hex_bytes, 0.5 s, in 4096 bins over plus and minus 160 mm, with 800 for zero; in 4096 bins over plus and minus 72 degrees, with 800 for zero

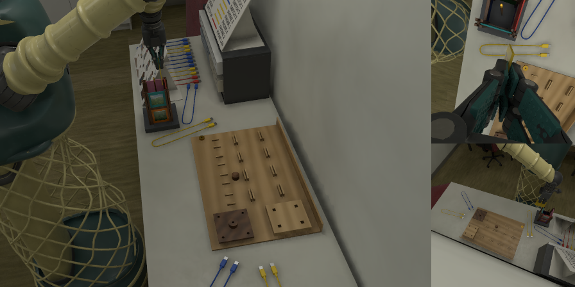R -254 887 1363, 1 100 0, 98 -1 18, 2. Base. Camera 2068, -3 70 72, 100 5 0

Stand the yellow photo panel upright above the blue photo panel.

BB95067947FC7FC7F9FFF800800800
